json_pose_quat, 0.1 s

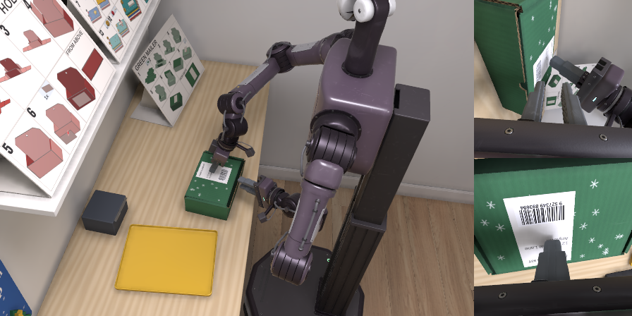R 440 -18 99, 31 15 -94, -7 99 13, 0. L 317 34 125, 89 -38 -24, 26 0 97, 21. Base. Camera 121 1046 1349, 15 -67 -73, -96 -27 5
{"right": {"position": [0.440, -0.018, 0.099], "rotation": [0.157, -0.025, 0.985, 0.072], "gripper": 0.000}, "left": {"position": [0.317, 0.034, 0.125], "rotation": [0.531, 0.634, 0.468, 0.312], "gripper": 0.021}, "base": [0.000, 0.000, 0.000]}

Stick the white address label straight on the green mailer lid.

{"right": {"position": [0.441, -0.018, 0.088], "rotation": [0.156, -0.024, 0.985, 0.071]}, "left": {"position": [0.300, 0.082, 0.140], "rotation": [0.535, 0.631, 0.467, 0.313], "gripper": 0.040}}
